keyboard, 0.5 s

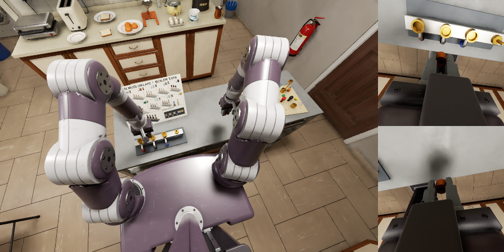R 214 691 451, 0 100 0, 96 0 27, 21. L -225 702 308, 0 100 0, 96 0 27, 20. Base. Camera 1714, 0 89 46, 100 0 0

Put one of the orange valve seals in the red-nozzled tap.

R> d2 f1 w1 x3 L> a35 f17 w6 x3
